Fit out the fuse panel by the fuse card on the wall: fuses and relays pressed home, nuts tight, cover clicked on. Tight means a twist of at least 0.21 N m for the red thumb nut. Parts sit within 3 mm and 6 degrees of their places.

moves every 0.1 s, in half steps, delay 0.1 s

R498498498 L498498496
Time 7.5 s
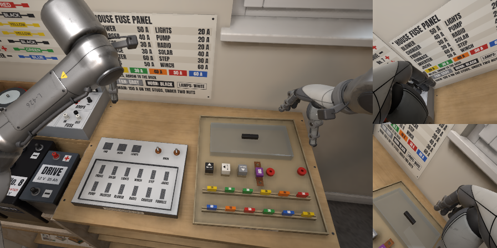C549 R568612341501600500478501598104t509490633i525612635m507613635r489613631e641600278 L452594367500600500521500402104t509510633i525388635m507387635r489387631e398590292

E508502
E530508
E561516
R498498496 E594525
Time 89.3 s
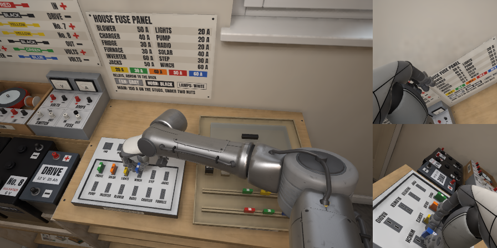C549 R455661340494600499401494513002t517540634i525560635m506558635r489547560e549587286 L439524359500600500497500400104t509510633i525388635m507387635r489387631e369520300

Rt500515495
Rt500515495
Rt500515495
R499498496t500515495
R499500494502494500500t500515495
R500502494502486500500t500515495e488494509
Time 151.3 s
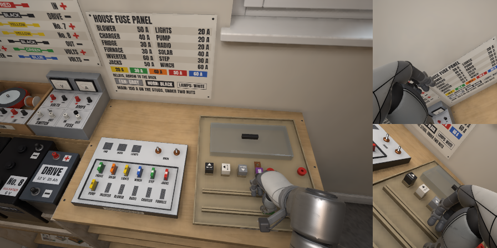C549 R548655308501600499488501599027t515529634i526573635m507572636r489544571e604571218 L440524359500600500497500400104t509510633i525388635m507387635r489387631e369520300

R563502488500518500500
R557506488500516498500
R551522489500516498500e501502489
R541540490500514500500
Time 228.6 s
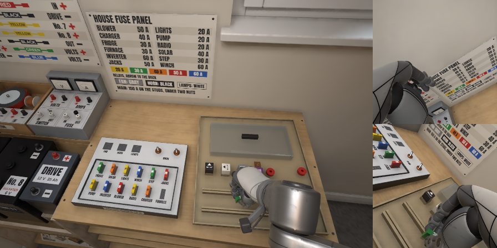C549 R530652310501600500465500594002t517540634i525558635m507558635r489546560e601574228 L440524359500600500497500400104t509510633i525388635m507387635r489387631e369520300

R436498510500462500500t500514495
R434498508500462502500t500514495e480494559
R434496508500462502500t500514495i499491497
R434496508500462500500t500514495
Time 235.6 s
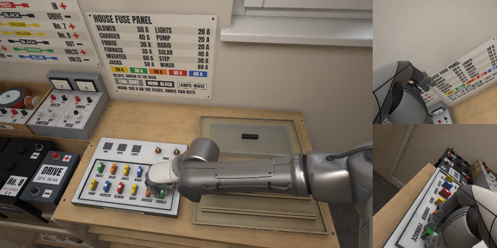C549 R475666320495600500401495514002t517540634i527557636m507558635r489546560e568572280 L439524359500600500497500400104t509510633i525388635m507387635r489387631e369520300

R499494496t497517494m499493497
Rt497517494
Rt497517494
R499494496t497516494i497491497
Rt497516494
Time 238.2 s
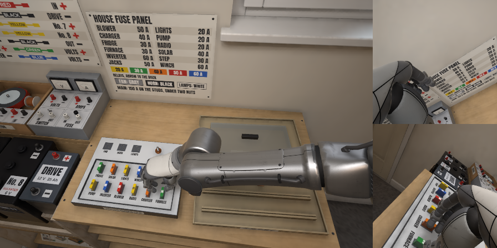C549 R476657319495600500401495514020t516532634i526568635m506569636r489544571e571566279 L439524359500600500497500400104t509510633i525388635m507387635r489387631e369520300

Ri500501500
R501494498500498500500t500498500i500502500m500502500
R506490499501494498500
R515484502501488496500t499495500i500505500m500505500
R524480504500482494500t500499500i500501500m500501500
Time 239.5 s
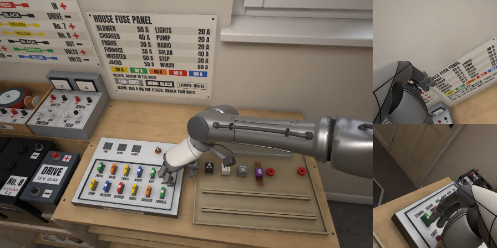C549 R493652325499600501404500472043t514521634i526580636m506581636r489544571e572561280 L439524359500600500497500400104t509510633i525388635m507387635r489387631e369520300

R544496512500462500500
R544498512498462500500
R546502511498462499500e474510519
R546502511500462498500
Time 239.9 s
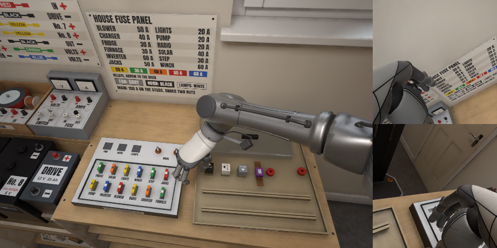C549 R503651327498600501415499447043t514521634i526580636m506581636r489544571e570564280 L439524359500600500497500400104t509510633i525388635m507387635r489387631e369520300

R547502513501460498500
R546502511500460498500
R546502511499460496500
R549500512499462496500
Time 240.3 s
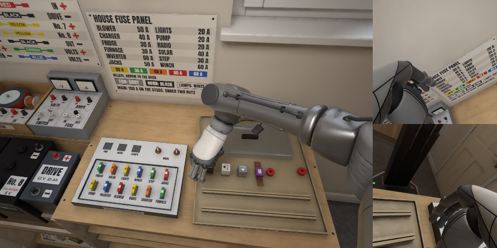C549 R513652330498600501434499425043t514521634i526580636m506581636r489544571e566565283 L439524359500600500497500400104t509510633i525388635m507387635r489387631e369520300

R547498513501464498500e470502520
R547498513501464498500
R547500513501466496500
R544502512499468496500
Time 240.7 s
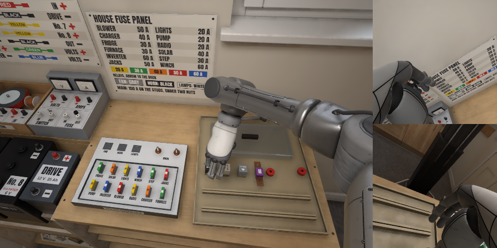C549 R523652334498600501456499410043t514521634i526580636m506581636r489544571e562565286 L439524359500600500497500400104t509510633i525388635m507387635r489387631e369520300

R542502512500470498500
R542502510501474498500
R540502511501476498500
R537502509501478498500
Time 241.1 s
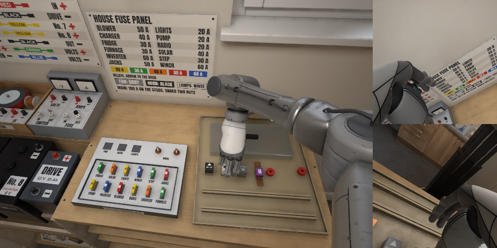C549 R532653337498600500476500403043t514521634i526580636m506581636r489544571e559567287 L439524359500600500497500400104t509510633i525388635m507387635r489387631e369520300

R535514510501482498500
R535528510501486498500
R529542509500488498500
R522546505501492498500e456534515
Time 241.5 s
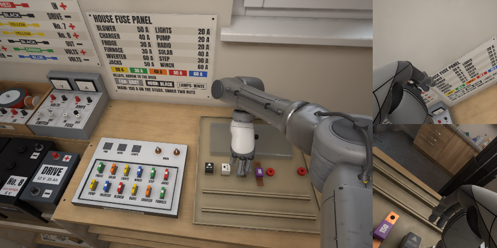C549 R540657339498600500488500401043t514521634i526580636m506581636r489544571e556569289 L439524359500600500497500400104t509510633i525388635m507387635r489387631e369520300

R510542499501496498500
R501530498501498498500
R499524496
R499518496
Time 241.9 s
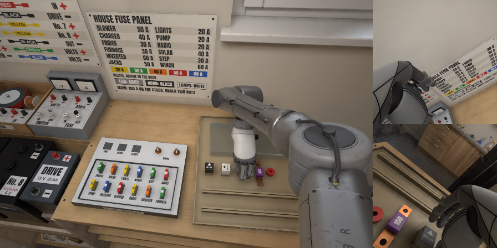C549 R542666340498600500491499400043t514521634i526580636m506581636r489544571e550575290 L439524359500600500497500400104t509510633i525388635m507387635r489387631e369520300

R499510496
R497504497
hold
R499498496
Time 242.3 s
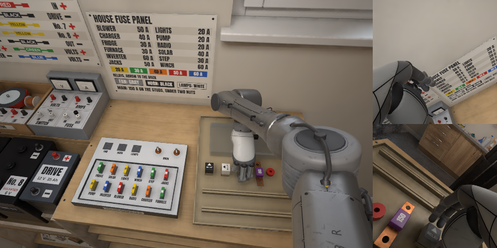C549 R543669340498600500491500400043t514521634i526580636m506581636r489544571e548577290 L439524359500600500497500400104t509510633i525388635m507387635r489387631e369520300

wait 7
R499494496t501504500i500496500m500496500
R501494496502500500500t500505499i500497499m500497499r500500499
Rt500502500i500499500m500498500r500499500
Rt500503500i500497500m500497500r500500501
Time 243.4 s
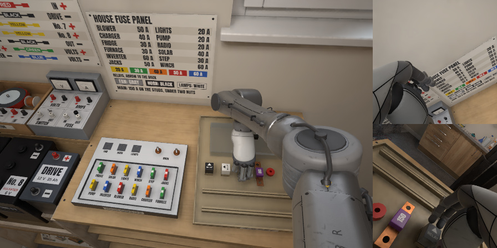C549 R543668340499600501491500400037t514524634i526578635m506578635r489544571e548577290 L439524359500600500497500400104t509510633i525388635m507387635r489387631e369520300

Rt500503500i500496500m500496500r500500501
Ri500495500m500495500
Rt501504500i500495500m501495500
Ri500496500m501495500
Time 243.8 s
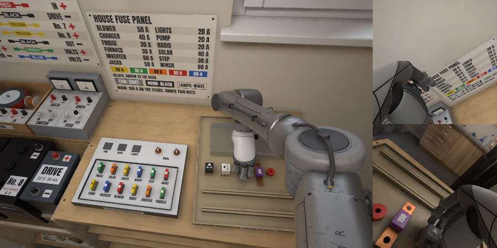C549 R543668340499600501491501400030t515527634i526574635m506574635r489543572e549577290 L439524359500600500497500400104t509510633i525388635m507387635r489387631e369520300

Rt500503500i500495500m500495500
Rt500499500i500495500m500499500
Rt500504499i499499500m500498499r500500499
Rt501511498i499497499m500496498r500500497
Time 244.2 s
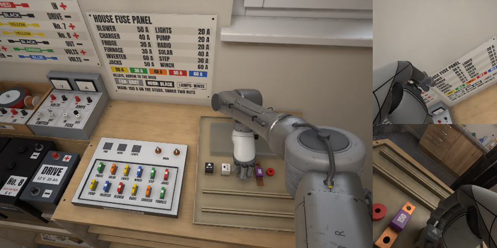C549 R543668340499600501491501400026t515528634i526570636m507570636r489543572e549577290 L439524359500600500497500400104t509510633i525388635m507387635r489387631e369520300

Rt502518496i499495498m499493497
Rt501516496i499494498r500500497
Rt501516496i499492498m499491497r500500497
R499496496t501515496r500500497
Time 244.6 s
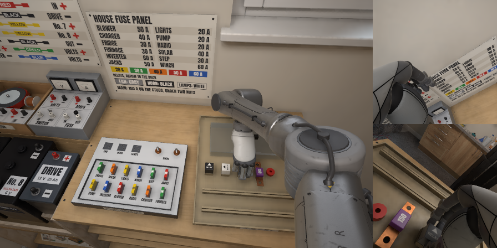C549 R543668340499600501491501400023t515530634i526570635m507570635r489543569e549577290 L439524359500600500497500400104t509510633i525388635m507387635r489387631e369520300

R499494496t501515496r500500497
R499486496t501516496m500492497r500500497
R499476496t501516496r500501497
R499464496500502498500t501516496r500501497
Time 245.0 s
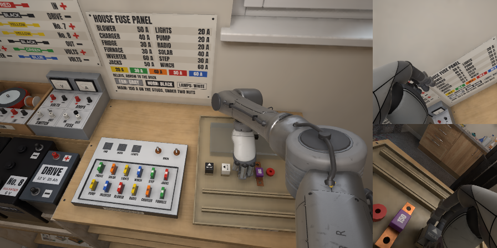C549 R543667340499600501491501400023t515530634i526570636m506569635r489543565e549576290 L439524359500600500497500400104t509510633i525388635m507387635r489387631e369520300

R495452497500506498500t501516496r500501497
R480434501500518500500t501516496r500501498e514462505
R468422502500530500500t501516496
R460434504500538500500t500516495r500502499
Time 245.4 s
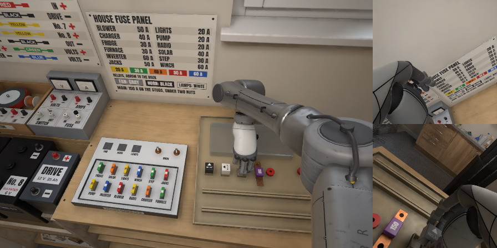C549 R542658340500600501485501401023t515530634i526570635m507569635r489545561e554570289 L439524359500600500497500400104t509510633i525388635m507387635r489387631e369520300

R456456507500540500500t500516495
R456478507498538500500t500516496
R458492506499536502500t500516496
R458498506500536502500t500516496e487502507
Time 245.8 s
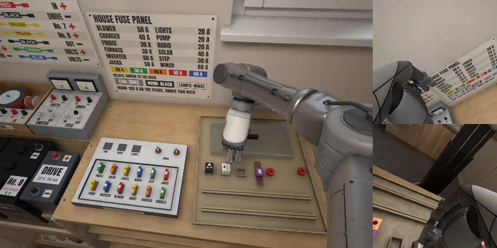C549 R533648342501600501459501409023t515530634i526570636m507569635r489547560e557565289 L439524359500600500497500400104t509510633i525388635m507387635r489387631e369520300

R458498506500534502500t500516496
R456496507500534502500t500516496
R454498507500536500500t500516496
R453496510502536500500t500516496
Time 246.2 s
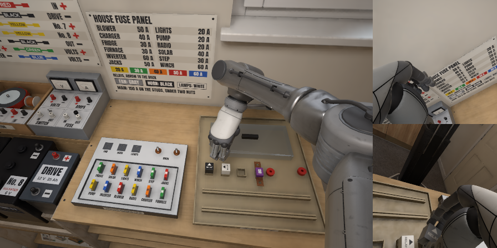C549 R524648344500600500437500422023t515530634i526570636m507569635r489547560e557565289 L439524359500600500497500400104t509510633i525388635m507387635r489387631e369520300

R452496508502536501500t500516496
R452496508500536502500t500516496
R452496508500536502500t500516496e497498503
R451498508502536501500t500516495
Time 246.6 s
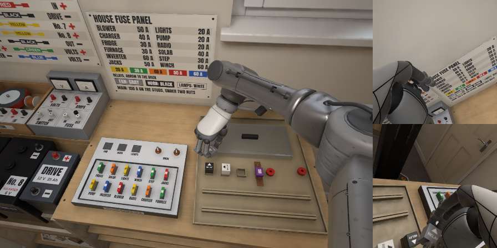C549 R514648347501600500419501442023t515530634i526570636m507569635r489547560e558565289 L439524359500600500497500400104t509510633i525388635m507387635r489387631e369520300

R451498508502536500500t500516495
R452498508502538500500t499516496
R452498508502538501500t499516496
R450498506500536502500t499516496
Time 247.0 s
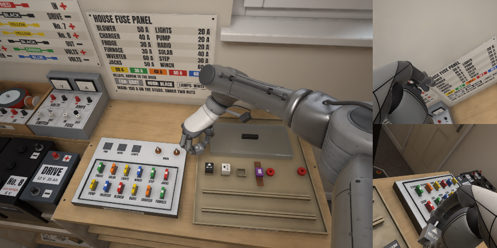C549 R504648349502600500406501466023t515530634i526570636m507569635r489547560e559564288 L439524359500600500497500400104t509510633i525388635m507387635r489387631e369520300

R450498506500536502500t499516496e491494506
R449500509502536501500t499516496
R449500509502536500500t499516496
R449500509502536500500t499516496
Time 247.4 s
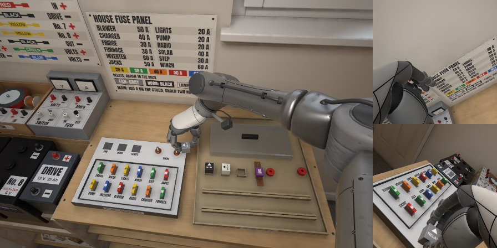C549 R493648351501600499400501492023t515530634i526569635m507569635r489547560e559562289 L439524359500600500497500400104t509510633i525388635m507387635r489387631e369520300

R449498509502536500500t499516496
R447496509502536500500t499516496m500493498e473472517
R447498511502536500500t499516496
R447496511504536499500t499516495
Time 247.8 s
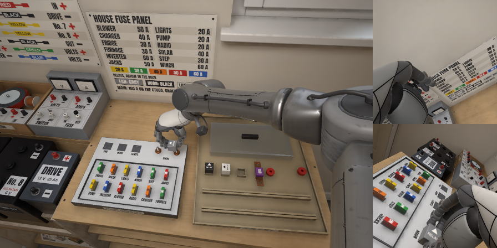C549 R482649354501600499402502519023t515530634i526569636m507569635r489547560e555557291 L439524359500600500497500400104t509510633i525388635m507387635r489387631e369520300

R447498509504536501500t499515495
R449496511504534501500t499515495e437446528 Le504504501
R453496510502532500500t499515496m499492497e438458524
R450496506502532500500t498515496
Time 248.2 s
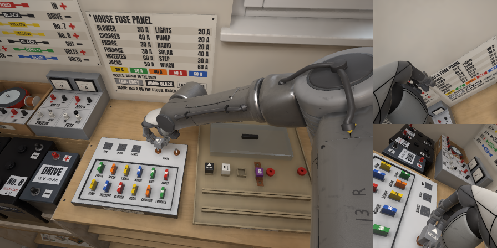C549 R471649357501600499410501544023t515530634i526570636m507570636r489547560e545547296 L439524359500600500497500400104t509510633i525388635m507387635r489387631e369520300

R449498503500534500500t498515496
R452498506502534501500t498515496
R455498509502534501500t498515496
R453498510502534501500t498515496
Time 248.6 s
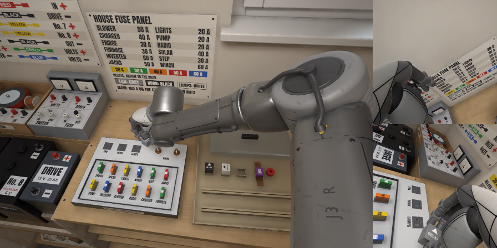C549 R461648359501600498423502564023t515530634i526570636m506569636r489547560e542553297 L439524359500600500497500400104t509510633i525388635m507387635r489387631e369520300

R451498510502534500500t498515496e464546505
R453498510504532499500t498515496
R455498509504532499500t498515496
R456500507502532500500t498515496
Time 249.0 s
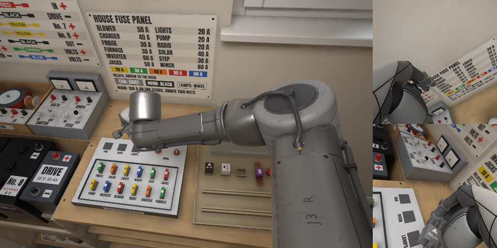C549 R451648362501600499441502581023t515530634i526570636m506569636r489547560e537563298 L439524359500600500497500400104t509510633i525388635m507387635r489387631e369520300

R456498507502532500500t498515496
R456498507502530500500t498515496e442518508
R456498507502530500500t498515496
R458498506502530500500t498515496
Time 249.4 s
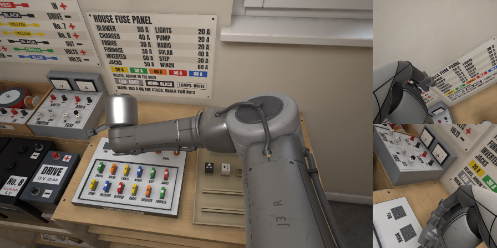C549 R442648365500600499462501592023t515530634i526570636m506569636r489547560e527568299 L439524359500600500497500400104t509510633i525388635m507387635r489387631e369520300

R460498506502528500500t498515496
R462498505502528500500t497515496
R462496504500528500500t497515496
R462502505500528498500t497515496
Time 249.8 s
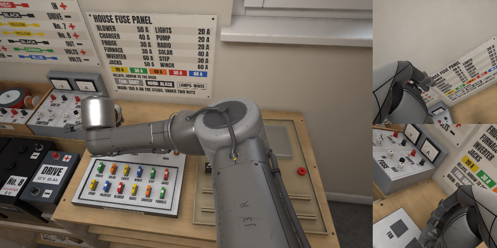C549 R433648367500600499483501598023t515530634i526570636m506569636r489547560e515572300 L439524359500600500497500400104t509510633i525388635m507387635r489387631e369520300

R463508507501528498500t497515496
R462522505502528500500t497515496e420522487
R466538504502526500500t497515496
R476542502502518500500t497515496
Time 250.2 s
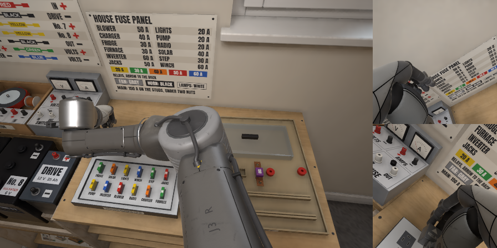C549 R425651369500600498504502600023t515530634i526569636m506569636r489547560e500575299 L439524359500600500497500400104t509510633i525388635m507387635r489387631e369520300

R490536501502510500500t497515496
R498526499t497515496
R501518498502502500500t497515496
R501510498t497515496
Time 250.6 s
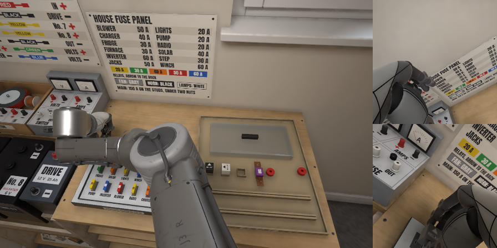C549 R421659370500600498513502599023t515530634i526569636m506569636r489547560e490581295 L439524359500600500497500400104t509510633i525388635m507387635r489387631e369520300

R501504498t497515496
R501502498t496515496
Rt496515496
Rt496515495
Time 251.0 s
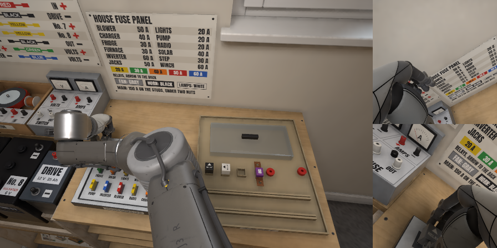C549 R421661370500600499513501599023t515530634i526569636m506569636r489547560e489582295 L439524359500600500497500400104t509510633i525388635m507387635r489387631e369520300

Rt496515495
Rt496515495
Rt496515496
Rt496515496
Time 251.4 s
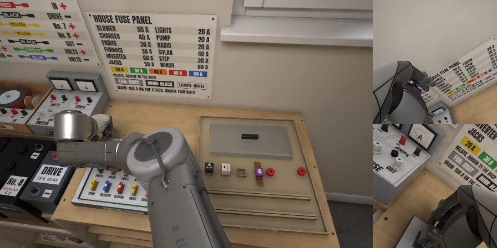C549 R421661370500600499513501599023t515530634i526569636m506569636r489547560e489582295 L439524359500600500497500400104t509510633i525388635m507387635r489387631e369520300

Rt496515496
R503496497t496515496m500493497
R505498497t496515496
R506498499t496515496
Rt496515496
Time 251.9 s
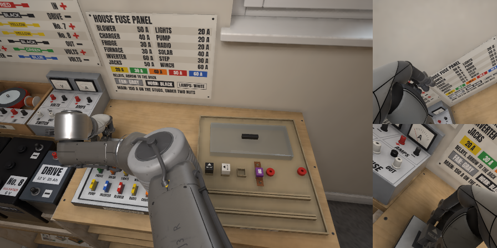C549 R421661370500600499513501599023t515530634i526569635m507569635r489547560e489582295 L439524359500600500497500400104t509510633i525388635m507387635r489387631e369520300

R503496497t496515496
Rt496515496
R501498496t495515496
R499500496504500499500t495515496
R499502494506498499500t495515496
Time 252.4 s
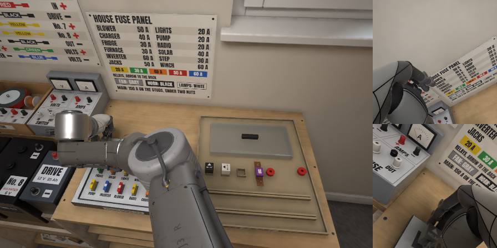C549 R421661370501600499513501599023t515530634i526569635m507569635r489547560e489582295 L439524359500600500497500400104t509510633i525388635m507387635r489387631e369520300

R500502494t495515496
R503502495502500500500t495515496
R503502497t495515496
R501502498t495515496
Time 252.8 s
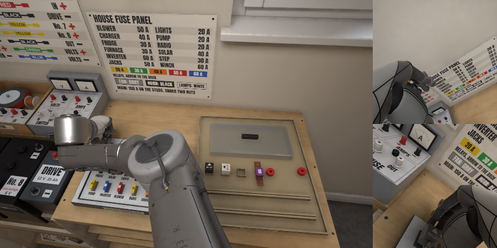C549 R421662370501600502513498599023t515530634i526569635m507569635r489547560e489583294 L439524359500600500497500400104t509510633i525388635m507387635r489387631e369520300

R501502498t495515496
R501502498t495515496
R503502497t495515496
R503504497t495516496
